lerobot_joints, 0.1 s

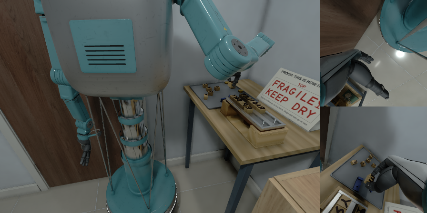R joints -50 16 58 120 80 -69 -55, 133 -484 934, 0 0 -100, 97 25 0, 13, tips 16 27 124, 16 65 125, 7 45 63. L joints -10 5 -9 24 -6 -32 28, -73 278 542, -82 -3 -57, -54 -29 79, 96, tips 15 12 123, 21 -106 124, 4 -106 125. Torso joints 418. Base. Camera -648 -204 1268, 85 8 -52, 8 -100 -3
{"right_j1.pos": -50.4, "right_j2.pos": 15.5, "right_j3.pos": 58.4, "right_j4.pos": 119.8, "right_j5.pos": 80.0, "right_j6.pos": -68.9, "right_j7.pos": -55.1, "right_grip.pos": 13, "right_thumb_x.pos": 15.8, "right_thumb_y.pos": 27.2, "right_thumb_z.pos": 124.4, "right_index_x.pos": 15.7, "right_index_y.pos": 64.8, "right_index_z.pos": 125.3, "right_middle_x.pos": 6.7, "right_middle_y.pos": 44.7, "right_middle_z.pos": 62.8, "left_j1.pos": -9.7, "left_j2.pos": 4.6, "left_j3.pos": -8.9, "left_j4.pos": 24.3, "left_j5.pos": -6.2, "left_j6.pos": -31.5, "left_j7.pos": 28.2, "left_grip.pos": 100, "left_thumb_x.pos": 15.2, "left_thumb_y.pos": 12.0, "left_thumb_z.pos": 123.1, "left_index_x.pos": 21.2, "left_index_y.pos": -105.7, "left_index_z.pos": 124.2, "left_middle_x.pos": 4.1, "left_middle_y.pos": -106.2, "left_middle_z.pos": 125.3, "t1.pos": 417.6, "forward.pos": 0.0, "left.pos": 0.0, "turn_left.pos": 0.0}

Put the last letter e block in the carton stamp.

{"right_j1.pos": -52.0, "right_j2.pos": 10.1, "right_j3.pos": 61.2, "right_j4.pos": 122.5, "right_j5.pos": 77.6, "right_j6.pos": -67.2, "right_j7.pos": -49.9, "right_grip.pos": 0, "right_thumb_x.pos": 17.2, "right_thumb_y.pos": 40.3, "right_thumb_z.pos": 121.3, "right_index_x.pos": 17.4, "right_index_y.pos": 52.4, "right_index_z.pos": 121.5, "right_middle_x.pos": 6.7, "right_middle_y.pos": 44.8, "right_middle_z.pos": 62.8, "left_j1.pos": -10.1, "left_j2.pos": 4.6, "left_j3.pos": -8.8, "left_j4.pos": 25.1, "left_j5.pos": -6.1, "left_j6.pos": -32.0, "left_j7.pos": 28.1, "left_grip.pos": 100, "left_thumb_x.pos": 15.2, "left_thumb_y.pos": 12.0, "left_thumb_z.pos": 123.1, "left_index_x.pos": 21.2, "left_index_y.pos": -105.6, "left_index_z.pos": 124.2, "left_middle_x.pos": 4.1, "left_middle_y.pos": -106.2, "left_middle_z.pos": 125.3, "t1.pos": 417.1, "forward.pos": 0.0, "left.pos": 0.0, "turn_left.pos": 0.0}
